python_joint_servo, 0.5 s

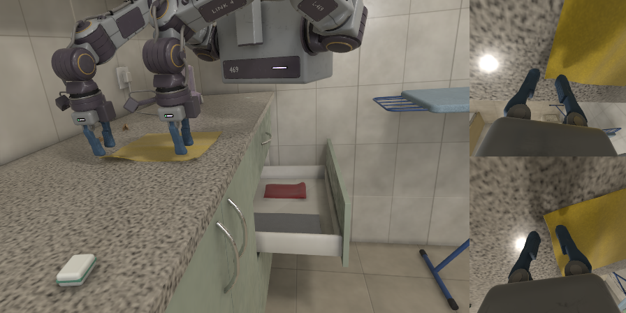R joints 119 -13 1 61 -7 -66 78, 491 -128 940, -14 -8 -99, -86 -49 16, 25. L joints 115 4 59 82 61 -37 -71, 397 39 941, -14 -8 -99, -86 -48 16, 25. Torso joints 472. Base. Camera 771 535 1115, -69 -65 -33, -66 74 -9
right.servo_j([2.072, -0.233, 0.012, 1.063, -0.125, -1.148, 1.366])
right.gripper.move(0.025)
left.servo_j([2.003, 0.067, 1.036, 1.426, 1.068, -0.648, -1.245])
left.gripper.move(0.025)
torso.move(0.472)
base.move(0.000, 0.000, 0.000)

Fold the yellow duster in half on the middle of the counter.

right.servo_j([2.260, -0.167, 0.104, 1.237, -0.034, -1.054, 1.557])
right.gripper.move(0.042)
left.servo_j([2.136, -0.079, 0.846, 1.203, 1.033, -0.834, -1.618])
left.gripper.move(0.042)
